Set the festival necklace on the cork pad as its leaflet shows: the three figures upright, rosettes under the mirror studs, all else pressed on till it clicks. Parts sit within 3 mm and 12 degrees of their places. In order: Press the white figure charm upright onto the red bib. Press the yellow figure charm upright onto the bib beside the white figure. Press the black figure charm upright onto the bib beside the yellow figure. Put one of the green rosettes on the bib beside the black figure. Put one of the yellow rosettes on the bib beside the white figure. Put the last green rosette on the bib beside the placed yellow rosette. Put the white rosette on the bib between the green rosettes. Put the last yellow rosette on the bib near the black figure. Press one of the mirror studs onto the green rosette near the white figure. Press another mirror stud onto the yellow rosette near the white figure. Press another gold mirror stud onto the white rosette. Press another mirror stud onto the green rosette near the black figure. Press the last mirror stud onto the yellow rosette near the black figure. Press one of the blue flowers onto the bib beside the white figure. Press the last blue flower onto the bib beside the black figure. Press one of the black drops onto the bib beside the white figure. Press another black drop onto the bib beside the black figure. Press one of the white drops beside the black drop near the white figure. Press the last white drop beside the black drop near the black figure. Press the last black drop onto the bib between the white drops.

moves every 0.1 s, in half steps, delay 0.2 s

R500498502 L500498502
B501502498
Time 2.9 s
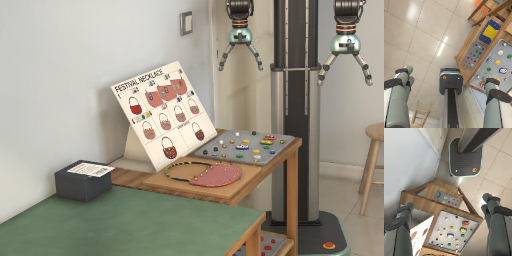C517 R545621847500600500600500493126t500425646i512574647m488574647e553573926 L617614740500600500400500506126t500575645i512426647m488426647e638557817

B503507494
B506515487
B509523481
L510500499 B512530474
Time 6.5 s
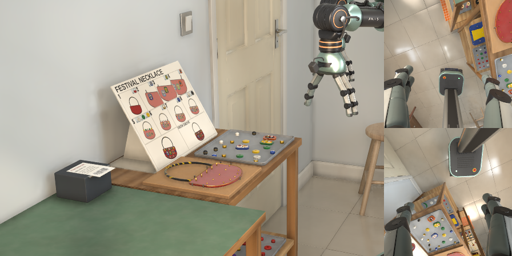C517 R619621793500600500563500422126t500425646i512574647m488574647e683573842 L590614667500600500437500578126t500575645i512426647m488426647e661557706

B554534481
B556536480
B559538478
B561539478
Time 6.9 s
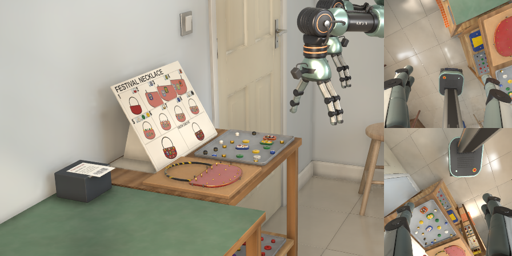C517 R612621774500600500559500419126t500425646i512574647m488574647e678573821 L576614650500600500441500581126t500575645i512426647m488426647e650557686

B563541477
B562540477
B563540477
B562540478
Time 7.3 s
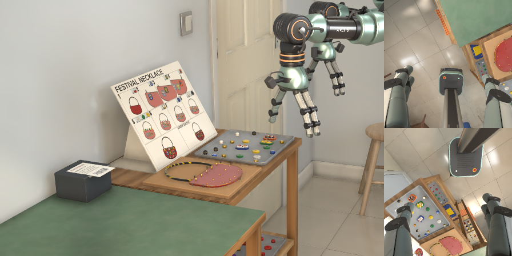C517 R602621750500600500553500415126t500425646i512574647m488574647e671573794 L558614628500600500446500584126t500575645i512426647m488426647e634557660

B561539478
B556536479
B553534481
B549532482
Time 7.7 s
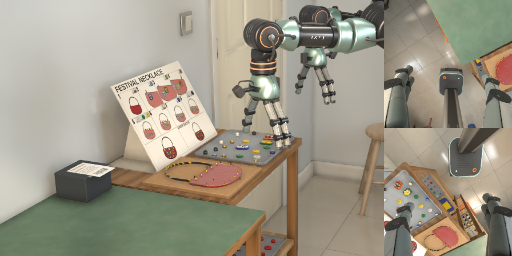C517 R590621728500600500548500412126t500425646i512574647m488574647e662573766 L538614609500600500452500588126t500575645i512426647m488426647e617557636

B544528484
B540526485
B533522488
B527518490
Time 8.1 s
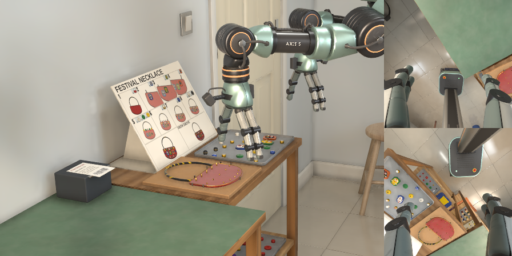C517 R581621711500600500543500410126t500425646i512574647m488574647e654572745 L523614595500600500457500590126t500575645i512426647m488426647e601557617

B521513493
B514509495
B507505497
hold
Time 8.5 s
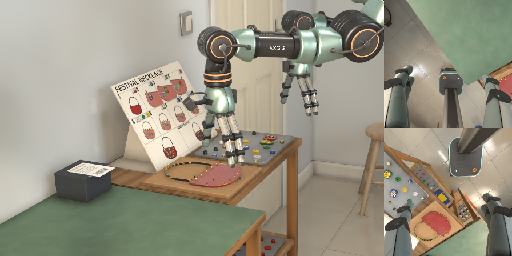C517 R574621702500600500541500409126t500425646i512574647m488574647e649572733 L513614587500600500459500591126t500575645i512426647m488426647e592557607

hold
hold
hold
hold
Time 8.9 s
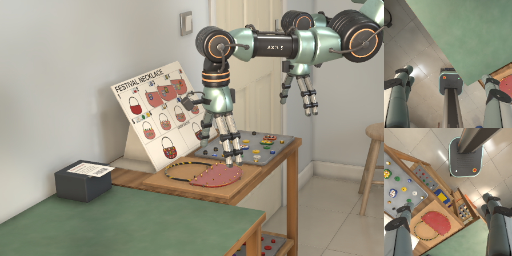C517 R575621702500600500541500409126t500425646i512574647m488574647e648572731 L513614588500600500459500591126t500575645i512426647m488426647e591557605

hold
hold
hold
hold
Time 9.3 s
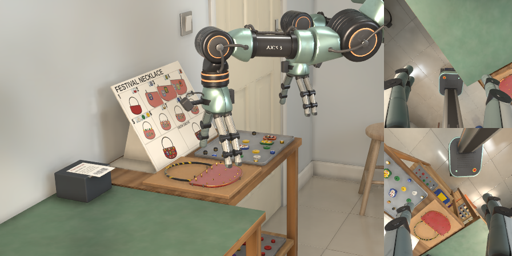C517 R574621701500600500541500409126t500425646i512574647m488574647e647573731 L512614587500600500459500591126t500575645i512426647m488426647e590557605

hold
hold
hold
hold
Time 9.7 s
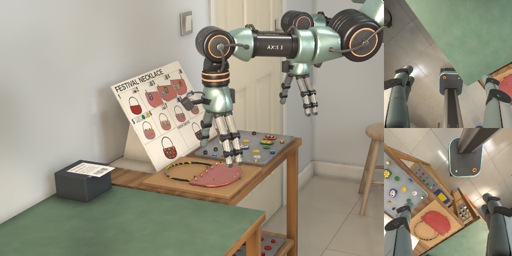C517 R574621702500600500541500409126t500425646i512574647m488574647e647573731 L513614587500600500459500591126t500575645i512426647m488426647e590557605

hold
hold
hold
hold
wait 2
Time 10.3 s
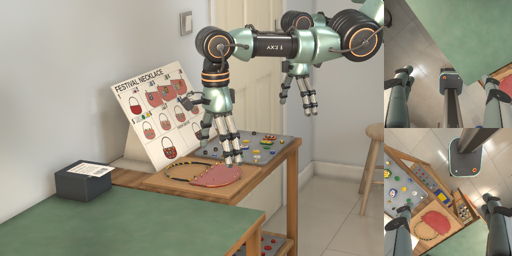C517 R574621701500600500541500409126t500425646i512574647m488574647e647573731 L513614587500600500459500591126t500575645i512426647m488426647e590557605

R495506512500504500500t500506500i500494500m500494500 L504498496
R487512525500508500500t500512500i500488500m500488500 L506498494
R478520541500510500500t500511500i500489500m500489500 L506498492
R473526552500514500500t500510499i500490499m500490499 L506498494
R469532558500516500500t500507500i500489500m500489500 L507496490
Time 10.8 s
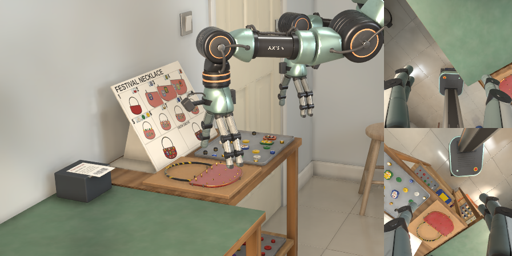C517 R572623704500600500537500407114t500434646i512565647m488565647e643573739 L513614586500600500459500591126t500575645i512426647m488426647e591557604

R465536564498518500500t500506500i500489500m500489500 L507498488
R464536566498520500500t500505500i500488500m500488500 L507498488
R458540574500524500500t500506500i500489498m500489498 L509498485
R451546585500526500500t500507500i500489494m500489494 L511498483
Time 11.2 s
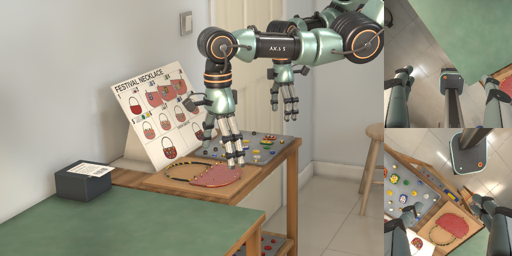C517 R565630717500600500526500404093t500442646i512552647m488552647e625564768 L514614584500600500459500591126t500575645i512426647m488426647e591558603

R447552593500526502500t500508500i500488488m500488488 L511498481
R447552595500528502500t500509499i500488486m500488486 L509498483
R447552595500528500500t500509495i500496493m500496493 L511498485
R447550595500528500500t500509492i500497495m500497495 L511498483
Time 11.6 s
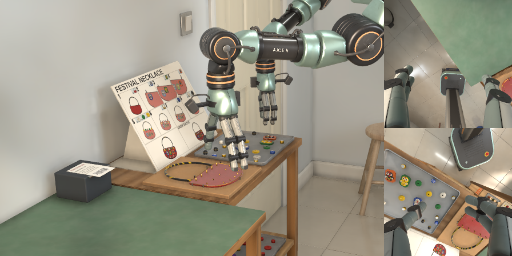C517 R554641735501600500508500400069t500451646i512537639m488537639e606549785 L515614581500600500459500591126t500575645i512426647m488426647e592559602

R447552593500526502500t500509488 L511498481
R452556583500524502500t500506492 L511498481
R464550566500520502500t500503495 L509498485
R476536545500514502500t500502496 L507498490
